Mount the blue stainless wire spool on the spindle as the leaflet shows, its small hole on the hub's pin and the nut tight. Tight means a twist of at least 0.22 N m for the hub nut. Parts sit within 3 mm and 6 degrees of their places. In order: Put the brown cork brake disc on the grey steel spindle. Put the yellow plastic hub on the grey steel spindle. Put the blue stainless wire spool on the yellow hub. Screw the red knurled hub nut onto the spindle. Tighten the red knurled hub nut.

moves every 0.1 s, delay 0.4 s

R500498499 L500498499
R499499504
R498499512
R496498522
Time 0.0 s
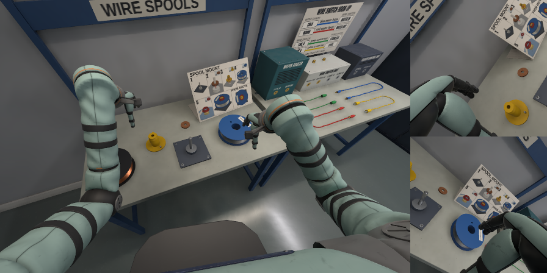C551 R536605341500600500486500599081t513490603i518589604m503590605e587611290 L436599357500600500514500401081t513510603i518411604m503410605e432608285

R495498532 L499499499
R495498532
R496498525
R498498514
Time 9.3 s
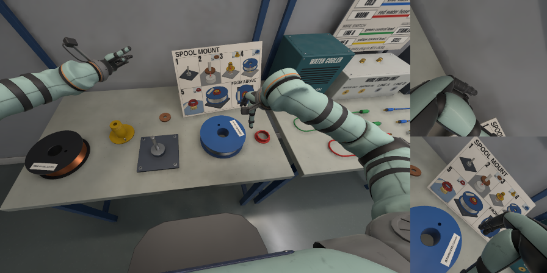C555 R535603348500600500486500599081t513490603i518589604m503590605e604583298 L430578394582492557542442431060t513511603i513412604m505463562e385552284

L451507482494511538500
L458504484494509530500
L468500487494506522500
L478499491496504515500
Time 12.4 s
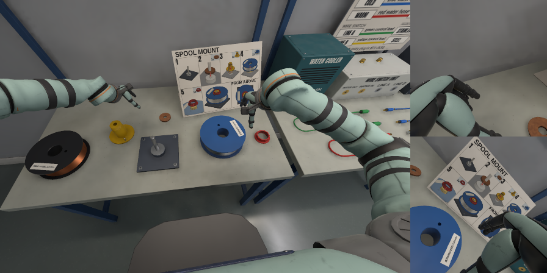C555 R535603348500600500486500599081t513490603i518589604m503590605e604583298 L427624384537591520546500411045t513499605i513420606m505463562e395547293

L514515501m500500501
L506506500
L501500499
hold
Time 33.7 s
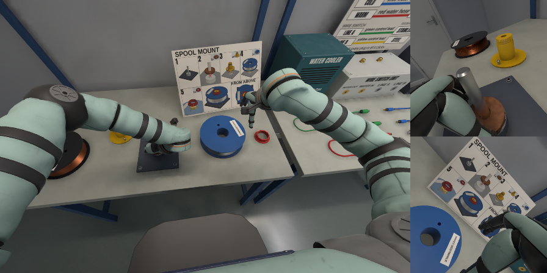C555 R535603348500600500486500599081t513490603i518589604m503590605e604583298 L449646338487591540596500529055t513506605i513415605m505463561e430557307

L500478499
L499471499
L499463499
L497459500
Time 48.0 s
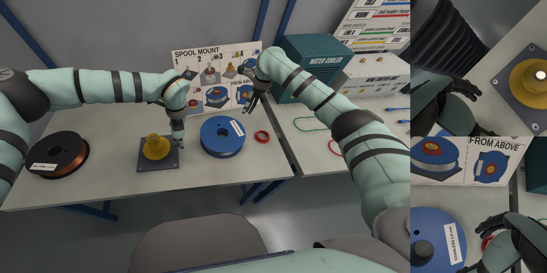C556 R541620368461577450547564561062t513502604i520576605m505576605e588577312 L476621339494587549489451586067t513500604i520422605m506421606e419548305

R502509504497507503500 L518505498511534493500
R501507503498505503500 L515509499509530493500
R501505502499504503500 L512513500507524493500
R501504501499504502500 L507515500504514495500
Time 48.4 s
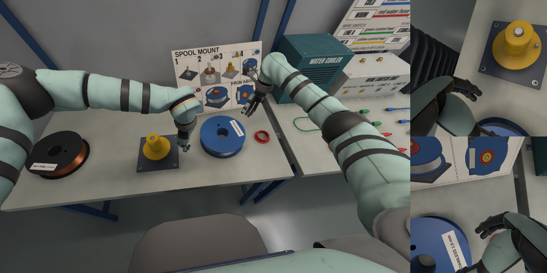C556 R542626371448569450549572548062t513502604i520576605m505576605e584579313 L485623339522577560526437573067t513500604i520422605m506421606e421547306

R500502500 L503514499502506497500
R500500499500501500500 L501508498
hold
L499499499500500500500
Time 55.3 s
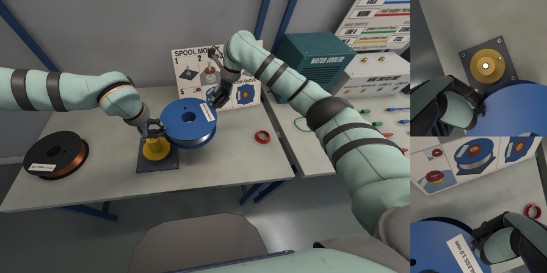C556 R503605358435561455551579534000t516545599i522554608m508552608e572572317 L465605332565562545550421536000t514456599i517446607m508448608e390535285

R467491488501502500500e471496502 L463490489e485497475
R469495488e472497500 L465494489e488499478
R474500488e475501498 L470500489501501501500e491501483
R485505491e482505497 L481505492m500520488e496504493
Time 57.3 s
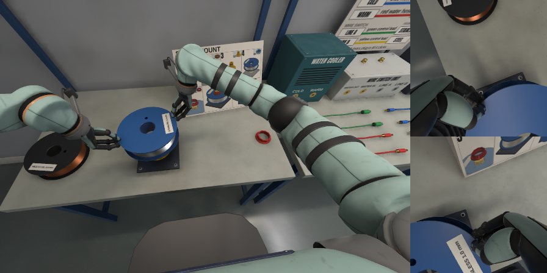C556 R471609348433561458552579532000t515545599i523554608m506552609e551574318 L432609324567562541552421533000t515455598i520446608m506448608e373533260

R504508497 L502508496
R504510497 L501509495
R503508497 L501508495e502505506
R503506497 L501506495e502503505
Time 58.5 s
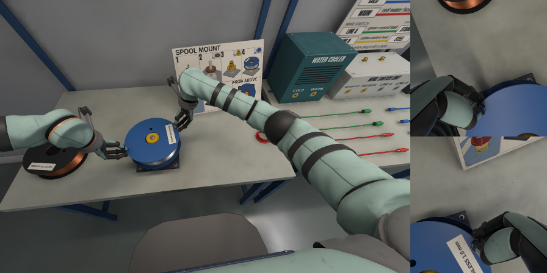C556 R471625347433561458552579531000t515545599i523554608m506552609e551582315 L432625323567561541552421533000t515455598i520446608m506448608e374540265

hold
hold
R502500496t501510494i494480493m499482491 L503500498t501492496i497520494m499516492
R502501496t500503498i498493498m500494497 L503501498t500497499i499507499m500506498
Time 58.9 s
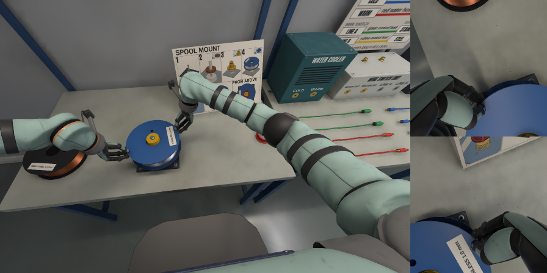C556 R471627347433561458552579531000t515545599i523554608m506552609e550584314 L432628323567562541552421533000t515455598i520446608m506448608e375542266

R502499497t500499500i500501500m499500500 L502499497t500501500i500499500m500499500
R502500499t499499500i501501500m496501500 L500500497i500499500m499499500
R508499502t499497501i500501500m498501500 L495500494t500503500i499499499m499499499
R515498506t499497501i500501500m499502500 L489498490t500503500i499499499m499498499
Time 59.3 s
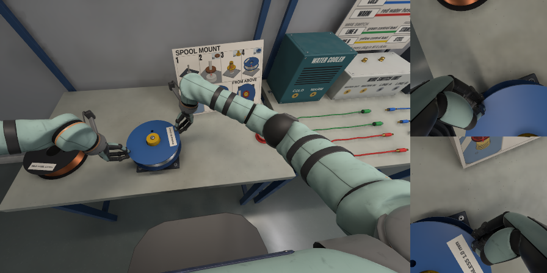C556 R471628348433561458552579532000t516545599i522554608m509552609e550584314 L432629324567561542552421533000t515455598i520445608m506448608e374543267

R518493509t499492502i499505499m499506498 L485494488500500500500t499508502i499495499m499495499
R518487509t498482504i498508498m499508497 L484488489t498519505i500493499m500492499
R514476507t498475505i498510498m500511497 L488477492t498526505i500490498m500489498
R511465506t498472504i498511498m500513498 L494467495t499528504i500488498m500486498
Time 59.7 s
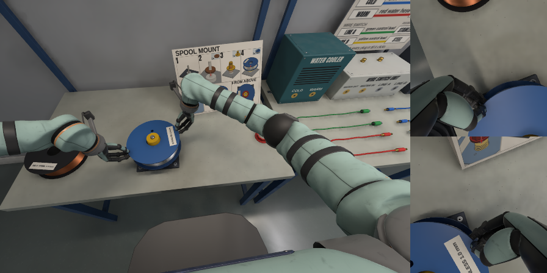C556 R471628349433561458552579532000t516543599i523557608m506554609e550584315 L431629324567562542552421532000t515457598i520443608m506446608e374543267

R515461509 L498462496t499526503i500485499m500484499
R521462514 L500463498t500521502i500484500m500483500
R527465519t500495500m500502500 L501470499t500521499i500486500m500483499
R532467523 L501479499t500516498i500490499m500486499
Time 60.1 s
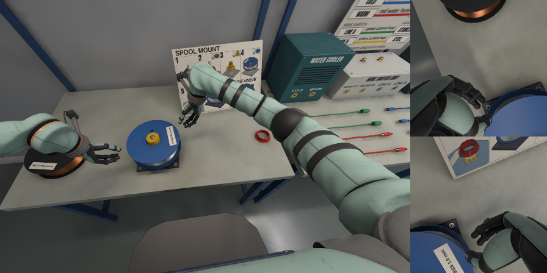C556 R478621354433562458552579532027t514525603i521565606m505563606e554581318 L424622320567561542552421532028t513476603i519436606m505437606e371539259

R533468524 L501488500
R533469524t500499500m500499500 Li500495499m500496500
R531471522
R527474518
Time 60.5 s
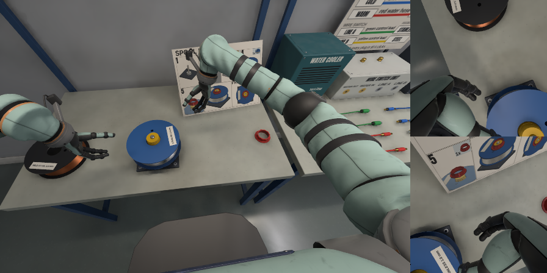C556 R488606361433562458552579532049t513509605i520571605m505571605e559572321 L423608319567562542552421533074t513503605i520417605m505416605e369533253

R520480513
R513486508
R507492504
hold
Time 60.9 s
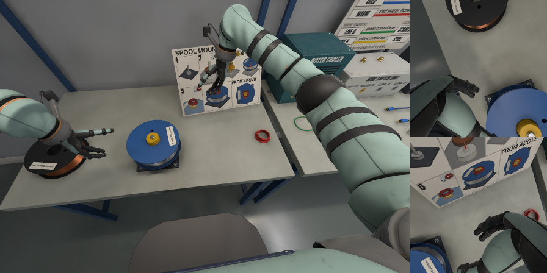C556 R501593372433561458552579532050t513509605i520571605m505571606e563562323 L423607320567562542552421533081t513511603i520411604m506410605e369532252

hold
hold
hold
hold
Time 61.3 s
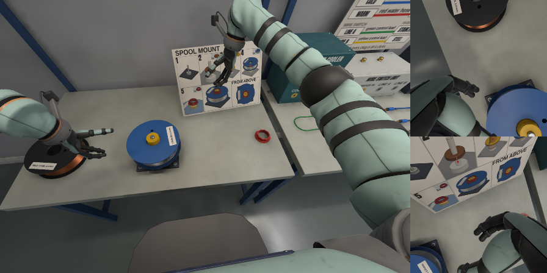C556 R506589376433561458552579532050t513508605i520571605m505571606e564557324 L423607320567562542552421533081t513511603i520411604m506410605e369532252

R503499498 L502498499
L503498499
hold
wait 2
B500497500
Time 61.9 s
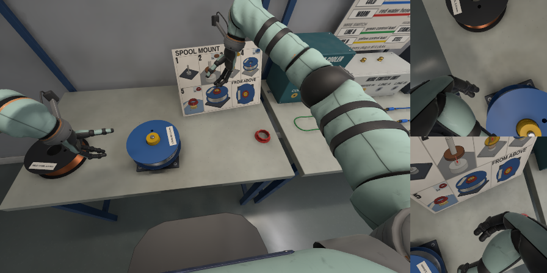C556 R506589375433562458552579532050t513508605i520571605m505571606e564557324 L424607320567561542552421533081t513511603i520411604m506410605e369532252

B500489500
B499478500
B498467499
B498457499
B498448499
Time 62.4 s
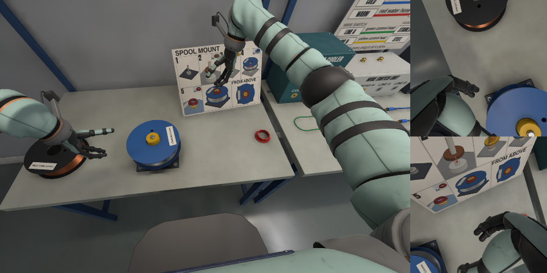C556 R506589375433562458553579532050t513508605i520571605m505571606e565557324 L424607320567561542552421533081t513511603i520411604m506410605e370532253

B498442498
B498437498
B497436499
B497436499
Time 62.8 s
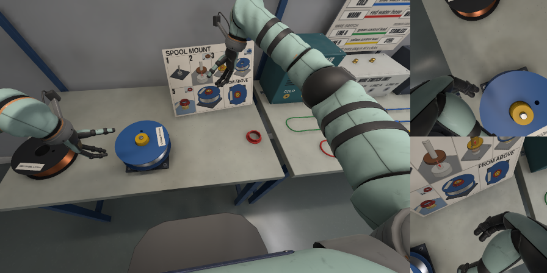C556 R508589375433562458553579532050t513508605i520571605m505571606e570557324 L425607320567561542552421532081t513511603i520411604m506410605e374532254

B498438498
B498443498
B498450499
B498458499
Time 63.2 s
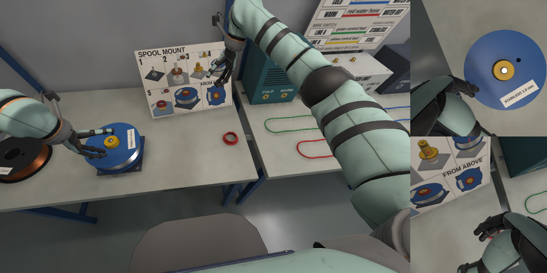C556 R506589375433561458552579532050t513508605i520571605m505571606e564557324 L424607319567562542552421533081t513511603i520411604m506410605e370532252

B499468499
B499480500
B499491500
hold
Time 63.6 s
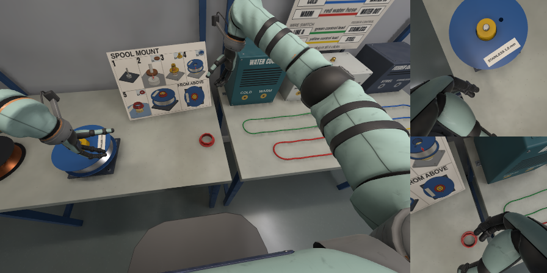C556 R506589375433561458552579532050t513508605i520571605m505571606e562557324 L423606319567562542553421533081t513511603i520411604m506410605e368532252

hold
hold
hold
hold
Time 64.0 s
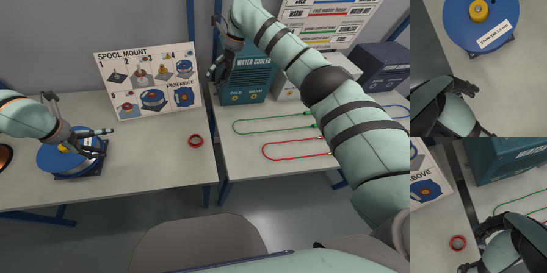C556 R505589375433561458552579532050t513508605i520571605m505571606e562557324 L423606319567562542553421533081t513511603i520411604m506410605e367532252

hold
hold
hold
L504499500499496501500
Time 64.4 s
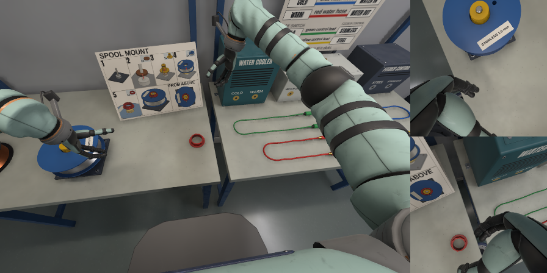C556 R506589375433562458553579532050t513508605i520571605m505571606e565557324 L424607320567561542552421533081t513511603i520411604m506410605e370532253

L509499502498491502500
L515500505497484504500
L521500507496478506500
L527502508494472506500
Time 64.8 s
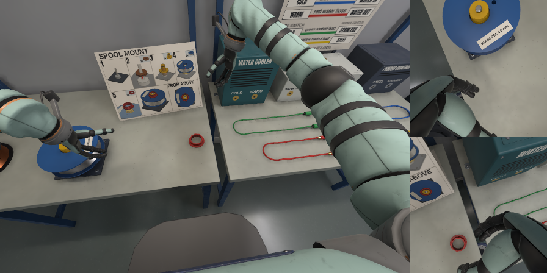C556 R506589375433562458552579532050t513508605i520571605m505571606e564557324 L424606319567562542552421533081t513511603i520411604m506410605e369532253

L530503510492468506500
L531504512491466506500
L532506513490465505500
L532507513490464503500e537510543
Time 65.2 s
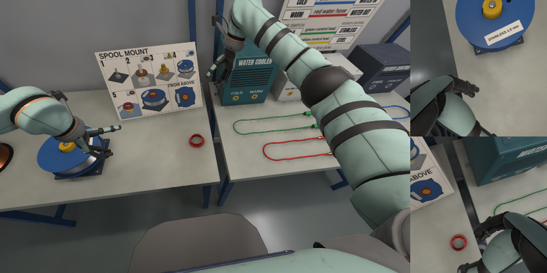C556 R506589375433562458552579532050t513508605i520571605m505571606e564557324 L429607322553567552547426548081t513511603i520411604m506410605e372532261

L531507513489464501500
L530508513489465500500
L530510513490465498500
L529511514491465497500
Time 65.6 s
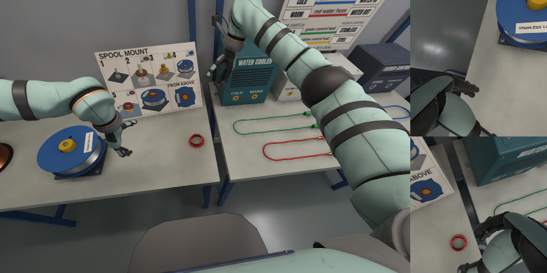C556 R506589375433562458552579532050t513508605i520571605m505571606e564557324 L441610328517578560521438575081t513511603i520411604m506410605e385536282

L529512514491465495500
L528513515491466493500
L527514515492466492500
L526515515494465492500
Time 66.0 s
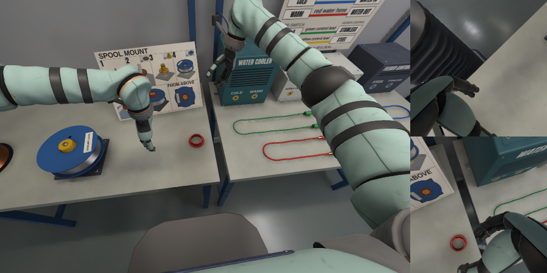C556 R506589375433562458552579532050t513508605i520571605m505571606e564557323 L453615334487588546477452584081t513511603i520411604m505410605e399542296

L526516514495465491500
L526518514497465490500
L525519514498465489500
L524519514499465488500
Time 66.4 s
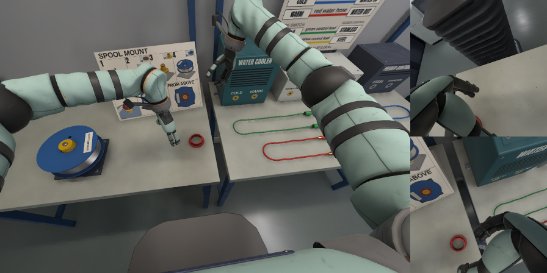C556 R506589375433562458552579532050t513508605i520571605m505571606e564557323 L466621340476595522432467566081t513511603i520411604m505410605e410554301

L523519513501467489500
L520517511502471491500
L516514509503476492500
L511510506503483494500
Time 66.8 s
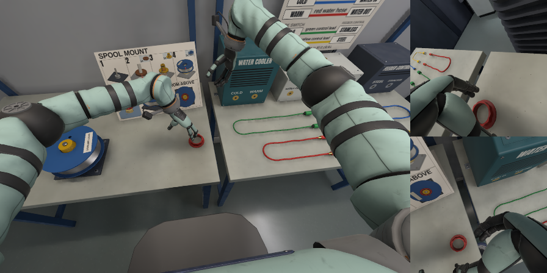C556 R506589375433562458552579532050t513508605i520571605m505571606e564557323 L478630346483598503404482523081t513511603i520411604m505410605e415566301

L507506503503489496500
L503502501
hold
hold
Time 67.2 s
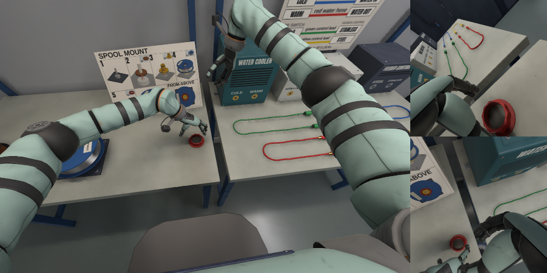C556 R506589375433562458552579532050t513508605i520571605m505571606e564557323 L488638351496600498402496479081t513511603i520411604m505410605e417577299

hold
hold
hold
L499499499
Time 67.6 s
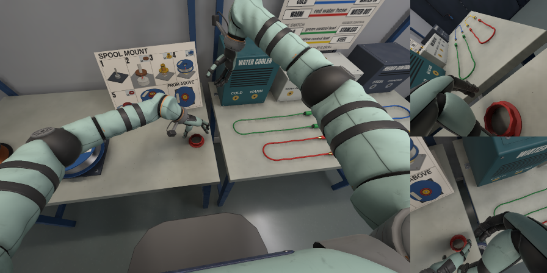C556 R506589375433561458552579532050t513508605i520571605m505571606e564557324 L490640352500600500405500469081t513511603i520411604m505410605e417579297

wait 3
L500504499t500495501i500505501m500505500
L501510499
L501515499t500494501i500505501m500505500
L501518500500499499500t500493500i501505500m500505500
L501517499t500494500i501505500m500505500
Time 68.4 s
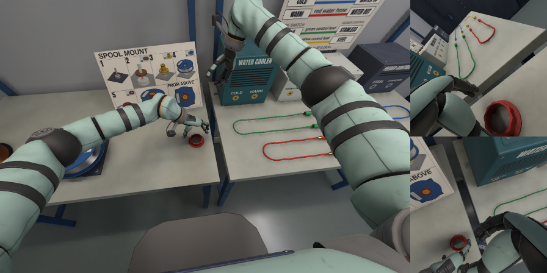C556 R506589375433561458552579532050t513508605i520571605m505571606e564557324 L490640352500600500405500469081t513511603i520411604m505410605e416579297

L500513499501500500500t500495500m500505500
L500506498t500494500i500504500m500505500
Lt500494500i500505500m500505500
Lt500494500m500505500
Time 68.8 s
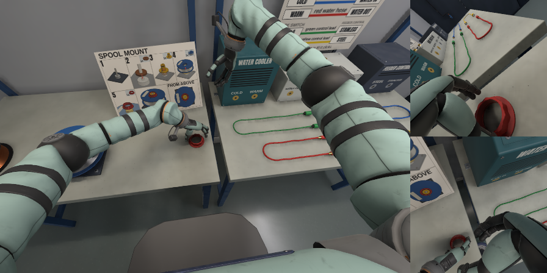C556 R506589375433562458552579532050t513508605i520571605m505571606e564557323 L490648353501600499405500469073t513503604i520418606m505417605e419583296

Lt500494500i500505500m500505500
Lt500495500i500505500m500505500
Lt500499500i500505500m500505500
Lt500495500i500501500m500502500
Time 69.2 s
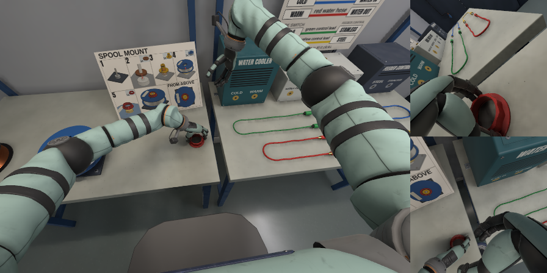C556 R506589375433562458552579532050t513508605i520571605m505571606e564557324 L490651353500600500405500469060t513496604i520424605m505423605e420585296

Lt501487499i499504500m500504499
Lt501478498i499507500m500507499
Lt501479498i499509500m500509499
Lt501479498i499511500m500511499
hold
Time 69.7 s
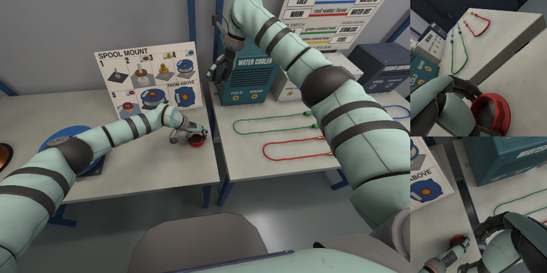C556 R506589375433561458552579532050t513508605i520571605m505571606e564557323 L490651353500600500405500469055t513495604i520427605m505427605e420585296

Lt501480497
hold
hold
L500493499
L499485499
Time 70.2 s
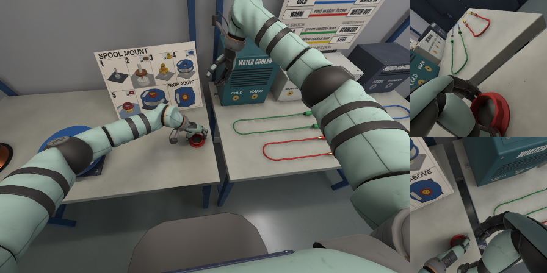C556 R506589375433561458552579532050t513508605i520571605m505571606e564557323 L490651353500600500405500469053t513492605i520427606m505427605e420585296

L497476498500499500500
L492469497500498500500
L480467495500496500500
L468470492499494500500
L459474490499492500500
